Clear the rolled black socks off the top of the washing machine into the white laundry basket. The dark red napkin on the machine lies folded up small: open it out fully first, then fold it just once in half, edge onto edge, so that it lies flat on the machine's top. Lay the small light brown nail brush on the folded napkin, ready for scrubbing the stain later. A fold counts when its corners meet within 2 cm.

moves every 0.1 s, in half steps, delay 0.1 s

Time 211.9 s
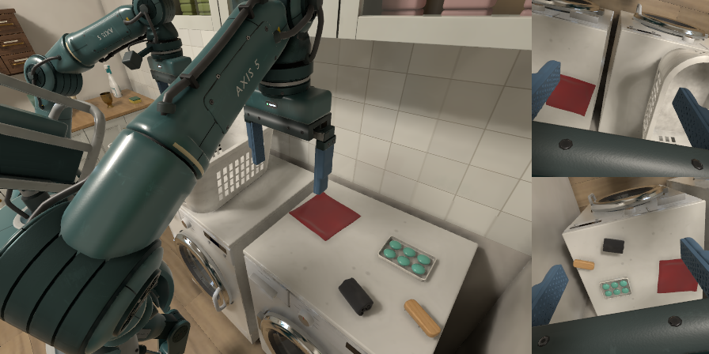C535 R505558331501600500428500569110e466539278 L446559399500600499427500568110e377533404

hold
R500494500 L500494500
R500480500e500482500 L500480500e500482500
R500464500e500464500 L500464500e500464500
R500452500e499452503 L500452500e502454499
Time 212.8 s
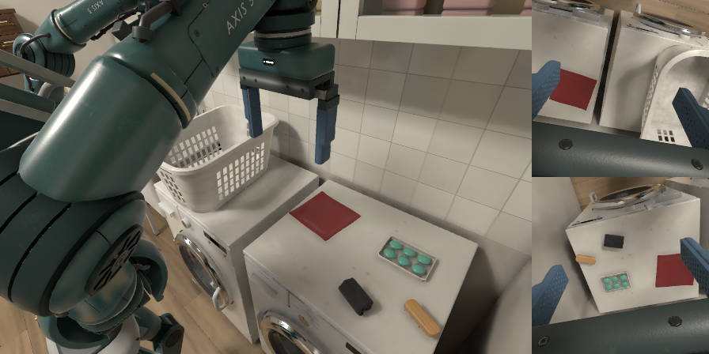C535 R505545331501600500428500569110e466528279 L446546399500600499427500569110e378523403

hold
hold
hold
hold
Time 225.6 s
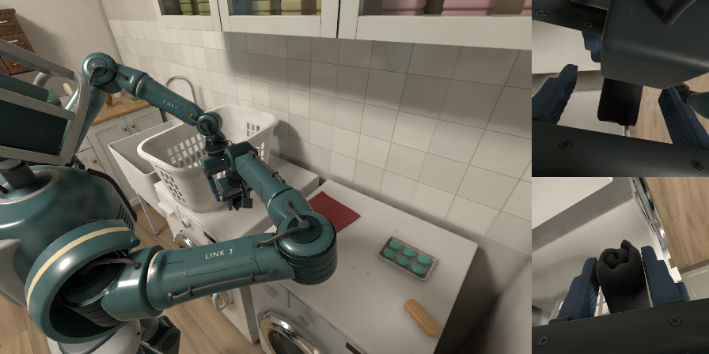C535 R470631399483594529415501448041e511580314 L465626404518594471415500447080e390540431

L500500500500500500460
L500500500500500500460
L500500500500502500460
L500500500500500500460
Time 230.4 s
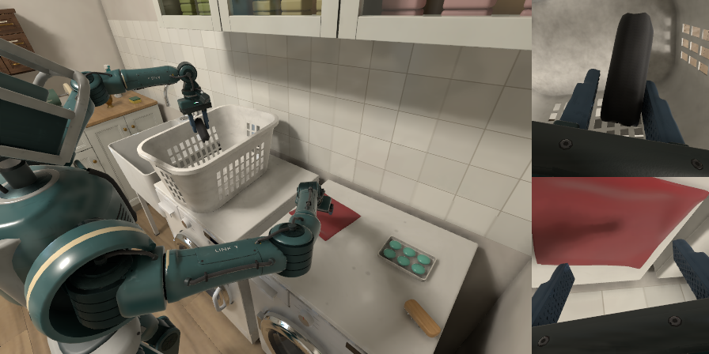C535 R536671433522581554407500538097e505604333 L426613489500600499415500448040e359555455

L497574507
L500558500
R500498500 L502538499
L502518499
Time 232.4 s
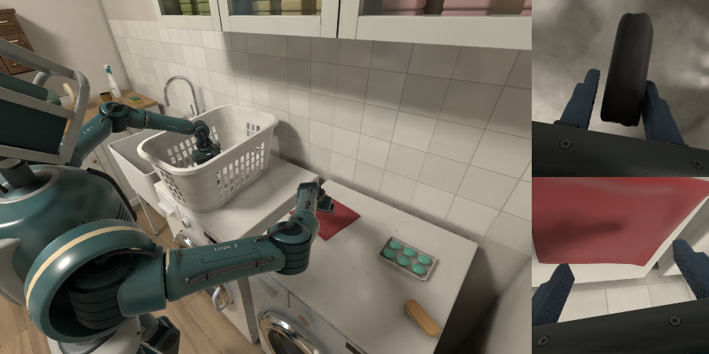C535 R537671434524581554408501539097e504605335 L426668490500600500415499448040e363581462

L500530500
L500514500
hold
hold
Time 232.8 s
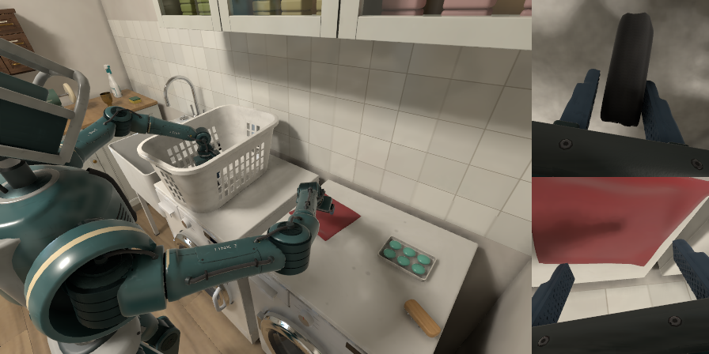C535 R537671434524581554408501539097e504605335 L426674490500600500415500448040e365586462

hold
L501500502500500500538
hold
L502500499
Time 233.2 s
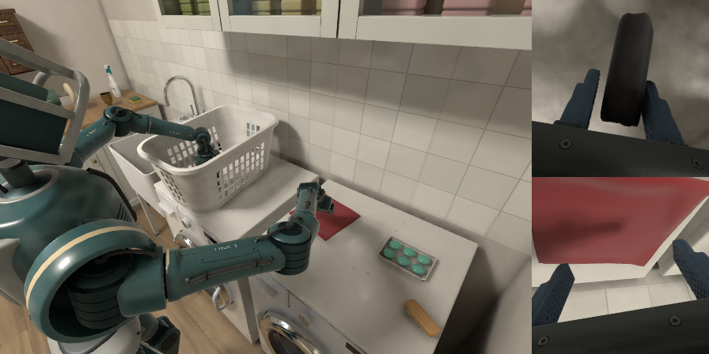C535 R537671434524581554408501539097e504605335 L426674491500600500415500448044e365586462

hold
hold
hold
hold
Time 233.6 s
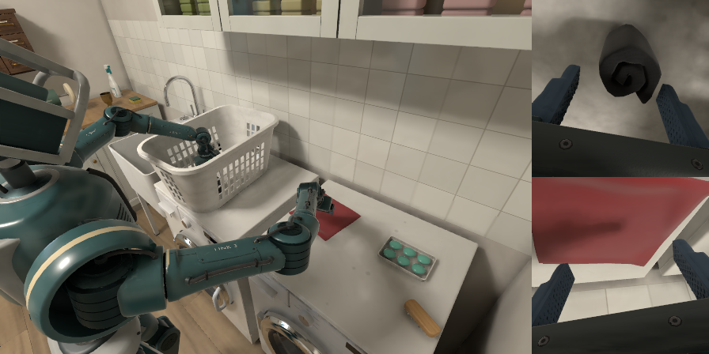C535 R537671434524581554408501539097e504605335 L426674490500600500415500448078e365586462

hold
hold
hold
L498490501
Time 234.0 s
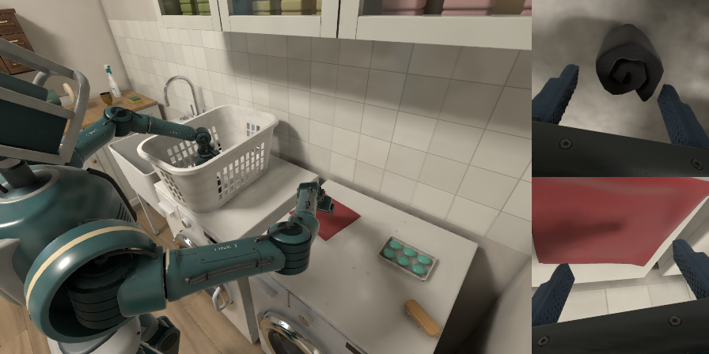C535 R537671434524581554408501539097e504605335 L426674490500600500415500448078e365586462

L498476501
L500456500
L500442500
L500422500
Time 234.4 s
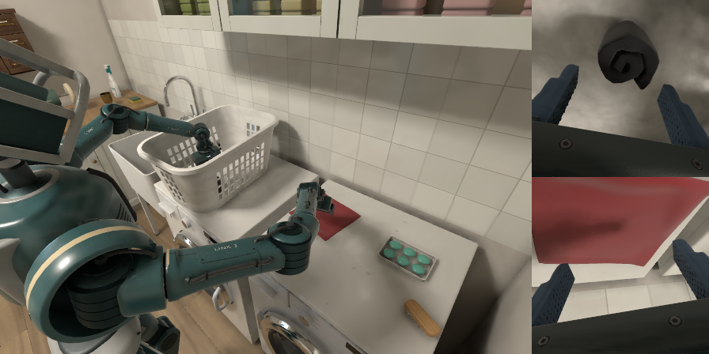C535 R537671434524581554408501539097e504605335 L426667490500600500415500448078e364583462

L500408500
L500398500
L500394500500500500500
L499392498
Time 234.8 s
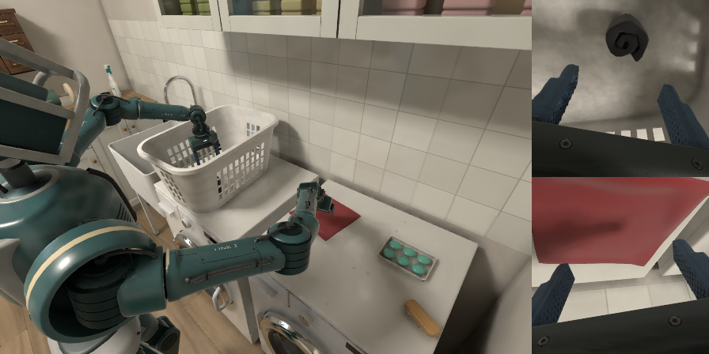C535 R537671434524581554408501539097e504605335 L426648490500600500415500448078e360575462

L499392498500500500497
L499398496500502500500
L503408491500506500495e501458487
L507426481501512502500
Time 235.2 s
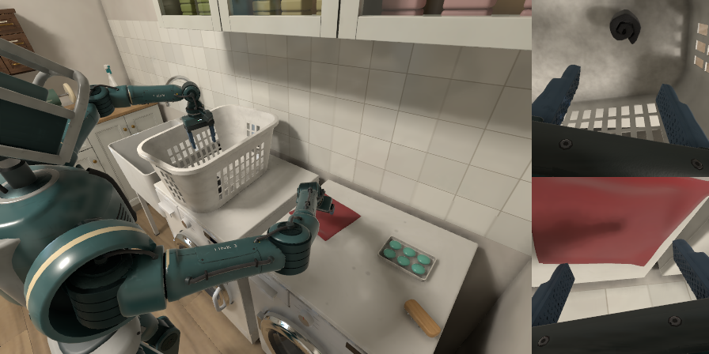C535 R537671434524581554408501539097e504605335 L426626490501600500414501449071e357566460

L510440469503516501496
L513462455503522501500
L514478445503528501496
L516492438504534499500
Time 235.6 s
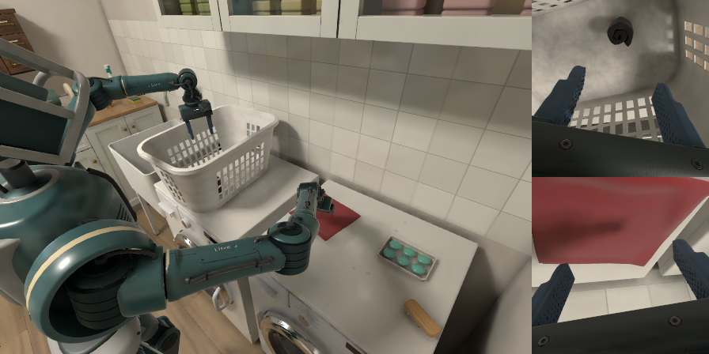C535 R537671434524581554408501539097e504605335 L428615482500600502408501461062e357560458

L520496433503536498495
L521498431503538498500
L521500431504538499496
L521502431504536499500e510486493
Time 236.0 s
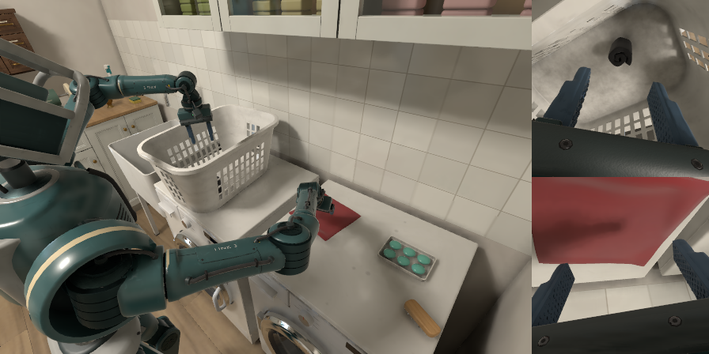C535 R537671434524581554408501539097e504605335 L432614468502600505401503486053e356558457

L521502431503536498495
L518500430502536499500
L521500431504538499496
L521500431504538499500
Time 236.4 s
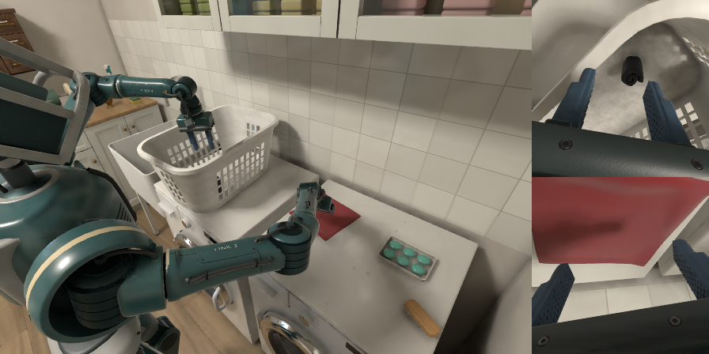C535 R537671434524581554408501539097e504605335 L436614454505600506401504513044e359556456

L521500431504538499496
L521500431502536499500
L521500431503536498495e527488487
L520500429503536498500e529486485
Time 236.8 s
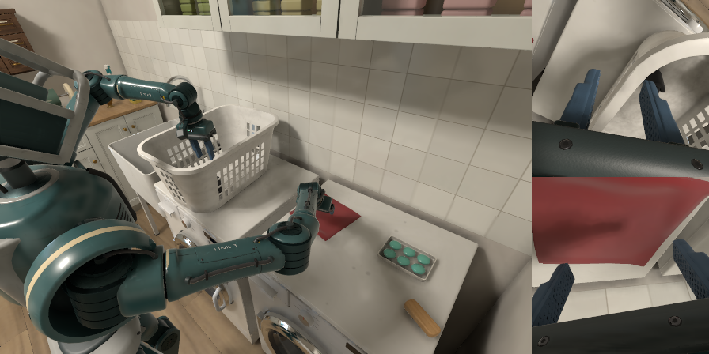C535 R537671434524581554408501539097e504605335 L441614440507599508408504539036e364554454

L520500429504536499496e533488485
L521500431504536499500e536492485
L521500431504538499495e538492484
L520500429504538499500e538492484
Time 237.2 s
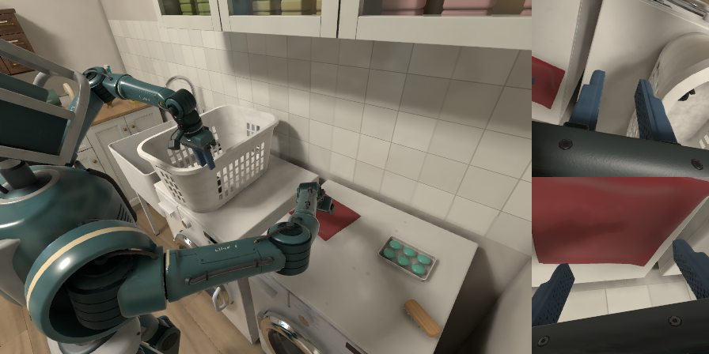C535 R537671434524581554408501539097e504605335 L445614425511599509422503562027e371552451

L520500429503538498500e538494482
L519500432502536499500e537496480
L518500437502534499500
L516500446504528499500
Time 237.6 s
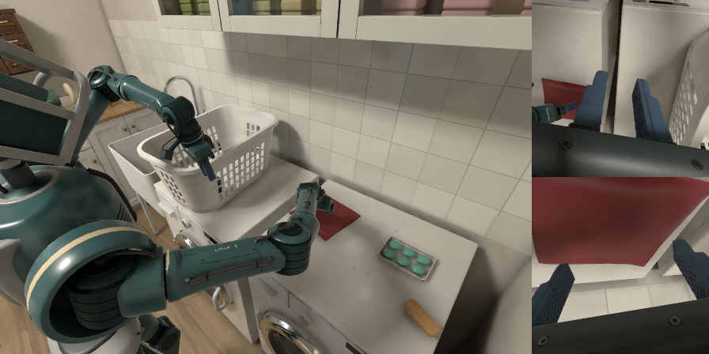C535 R537671434524581554408501539097e504605335 L449614411514599508441501581026e379550447

L513500455503522498497
L509500467502516499497
L505500479500512500500
L503500491
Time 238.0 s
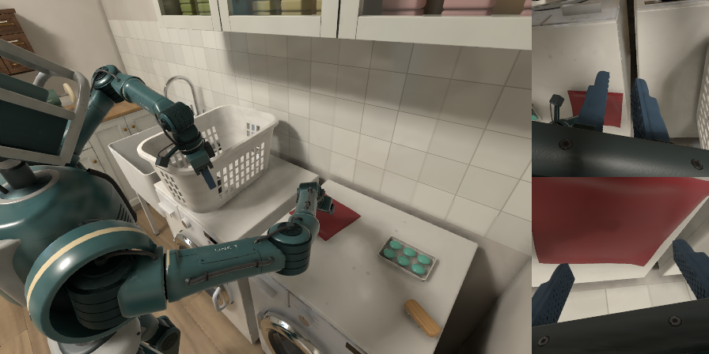C535 R537671434524581554408501539097e504605335 L452614402515598508454500589023e385550444

hold
hold
hold
R500512500
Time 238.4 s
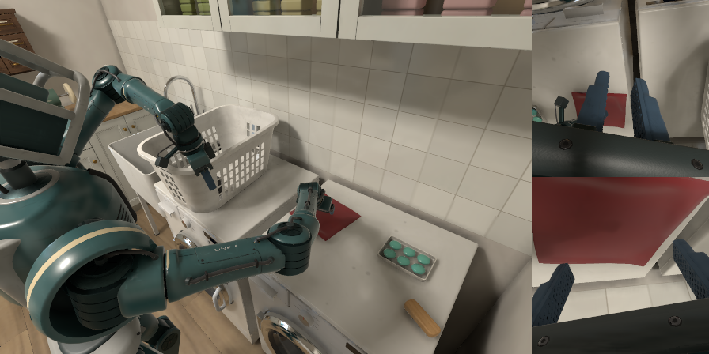C535 R537671434524581554408501539097e504605335 L452614401516598508455500590023e386550443

R500524500
R500544500
R500556500
R498560501
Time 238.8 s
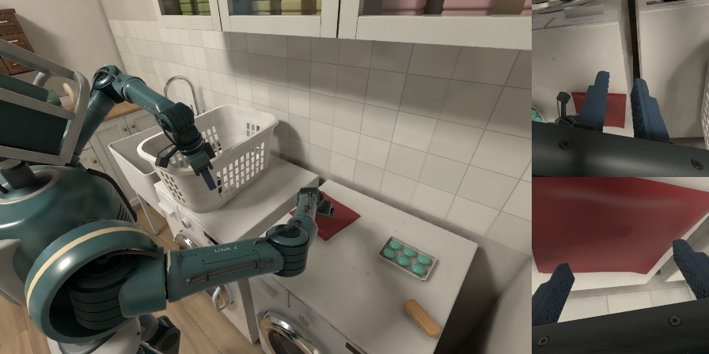C535 R537678434523581554408501539097e503608336 L452614401516598508455500589023e386550443

R500552500500502500500
R500538500e487516513
R502522499e492506510
R500508500
